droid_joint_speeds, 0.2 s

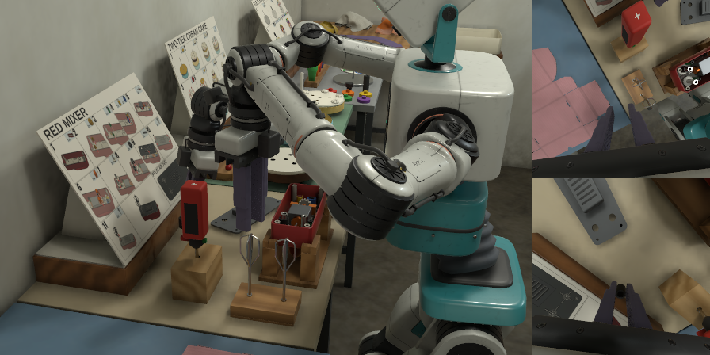R joints 104 -5 -117 63 -70 62 31, 555 74 891, 18 11 -98, -54 84 -1, 19. L joints 118 73 -92 119 110 -108 28, 348 331 1048, 0 0 -100, -35 -94 0, 30. Torso joints 332. Base. Camera 114 1247 1549, 20 -89 -41, -97 -23 1

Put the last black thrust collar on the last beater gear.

[0.21, 0.25, 0.44, 0.24, 0.16, 0.34, -1.31, 1.00, 0.00, 0.00, 0.00, 0.00, 0.00, 0.00, -0.01, 0.77, 0.000, 0.000, 0.000, 0.00]
